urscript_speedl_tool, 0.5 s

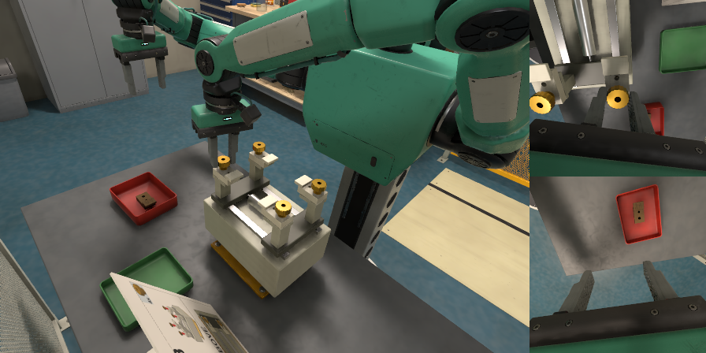R -276 302 740, 0 100 0, -73 0 -68, 68. L -62 365 527, 0 100 0, -89 0 -46, 29. Base. Camera 631, 4 61 79, 100 -7 0

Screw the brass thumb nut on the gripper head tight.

speedl(in_tool([0.000, 0.000, 0.000, 0.00, 0.00, 0.00]), a=5) # right
rq_move(97) # right
speedl(in_tool([-0.001, 0.002, 0.002, -0.01, 0.00, 0.97]), a=5) # left
rq_move(254) # left
set_base([0.000, 0.000, 0.000])
